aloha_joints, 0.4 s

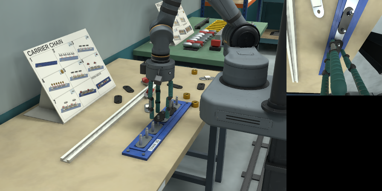R joints 72 -103 29 133 -5 20 56, 348 -4 904, 1 0 -100, -50 -87 -1, 48. Torso joints 799. Base. Camera -92 1107 1471, 38 -84 -39, -91 -41 0
[1.253, -1.802, 0.513, 2.315, -0.095, 0.353, 0.986, 0.38, 0.799, 0.000, 0.000, 0.000]

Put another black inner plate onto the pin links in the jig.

[1.267, -1.815, 0.595, 2.310, -0.073, 0.261, 1.009, 0.31, 0.799, 0.000, 0.000, 0.000]
